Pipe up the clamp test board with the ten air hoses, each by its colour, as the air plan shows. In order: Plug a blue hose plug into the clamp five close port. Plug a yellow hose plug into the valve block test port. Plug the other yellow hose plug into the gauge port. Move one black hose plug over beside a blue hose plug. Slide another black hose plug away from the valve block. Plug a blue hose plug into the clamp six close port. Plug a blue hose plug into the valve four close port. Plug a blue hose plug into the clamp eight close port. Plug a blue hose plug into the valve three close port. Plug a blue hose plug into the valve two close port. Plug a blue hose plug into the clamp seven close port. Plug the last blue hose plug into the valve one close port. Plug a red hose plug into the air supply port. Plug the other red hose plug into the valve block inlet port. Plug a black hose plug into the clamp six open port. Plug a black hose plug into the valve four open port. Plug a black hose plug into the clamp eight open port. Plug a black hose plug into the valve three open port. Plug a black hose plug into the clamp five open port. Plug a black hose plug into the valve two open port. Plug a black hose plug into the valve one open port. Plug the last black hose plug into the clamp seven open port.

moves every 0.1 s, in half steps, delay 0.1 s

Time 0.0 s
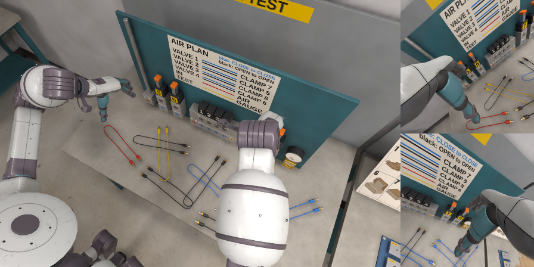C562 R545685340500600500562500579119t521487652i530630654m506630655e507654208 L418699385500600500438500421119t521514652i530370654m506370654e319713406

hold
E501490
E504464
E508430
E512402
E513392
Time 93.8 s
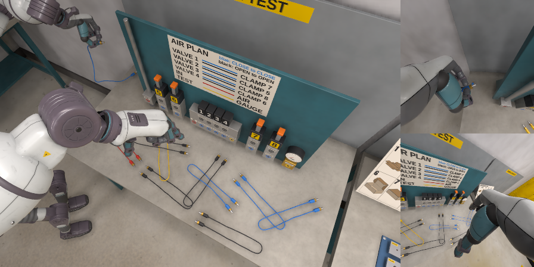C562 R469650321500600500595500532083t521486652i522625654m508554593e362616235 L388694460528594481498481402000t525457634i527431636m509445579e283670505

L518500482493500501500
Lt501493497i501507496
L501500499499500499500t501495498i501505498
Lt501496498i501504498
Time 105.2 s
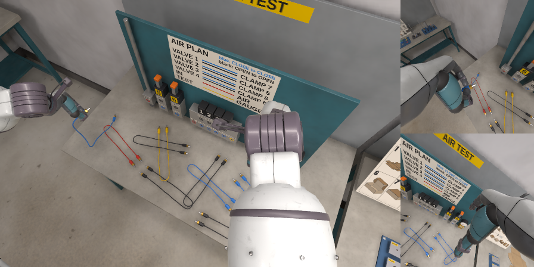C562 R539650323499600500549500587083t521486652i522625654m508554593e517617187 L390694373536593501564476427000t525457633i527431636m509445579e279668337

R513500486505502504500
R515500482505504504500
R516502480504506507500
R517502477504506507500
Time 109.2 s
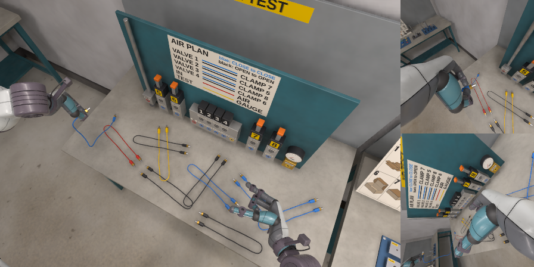C562 R528710302415505553545559567083t521486652i522625654m508554593e536730151 L390694373536593501564477427000t525457633i527431636m509445579e279668337

R435556556480490504500
R432552558480490502500
R426548560481490499500e507518574
R423544559480490497500
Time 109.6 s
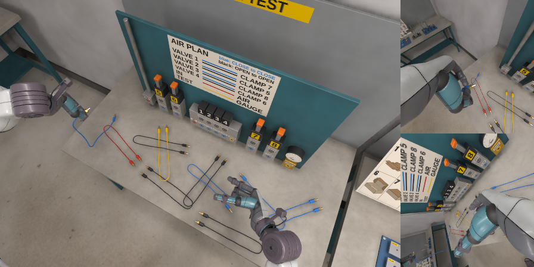C562 R515721314411509545538569562083t521486652i522625654m508554593e537736166 L390694373536593501564477427000t525457633i527431636m509445579e280668337

R421540555479490496500e505506579
R419536556481490495500e504502582
R418534555482492492500
R419532552481492490500e501494584
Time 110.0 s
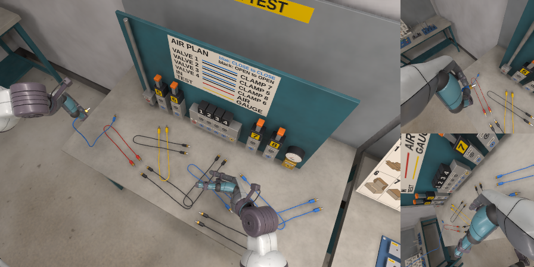C562 R498730325408517537536576554083t521486652i522625654m508554593e538738182 L390694373536593501564477427000t525457633i527431636m509445579e280668337

R421528548482492487500e501484584
R422524545482492485500e501476584
R425524542481494483500e498476583
R428520540483494482500e495472583
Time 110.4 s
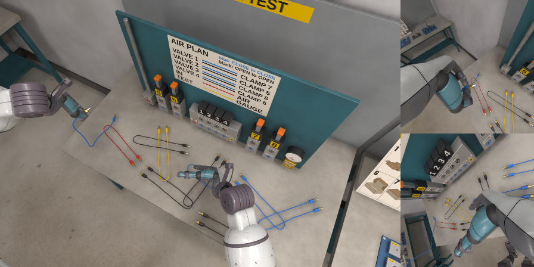C562 R482736335409529528540579547083t521486652i522625654m508554593e538734199 L390694373536593501564477427000t525457633i527431636m509445579e280668337

R432518538484496479500e494468579
R434516534487496477500e493464577
R440514531487498477500e492460573
R447514527489498476500e491458571
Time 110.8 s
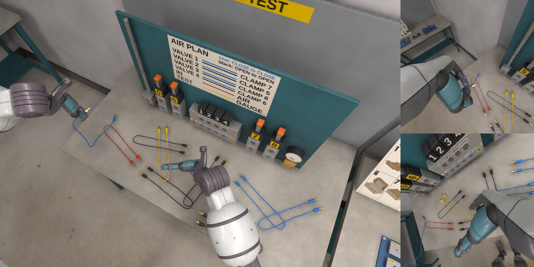C562 R468741342413544522549577540083t521486652i522625654m508554593e536728215 L390694373536593501564477427000t525457633i527431636m509445579e280668337

R453510526488498475500e488454569
R456512524490500474500e486454565
R461508524493502474500e486450561
R465510519493502474500e486452558
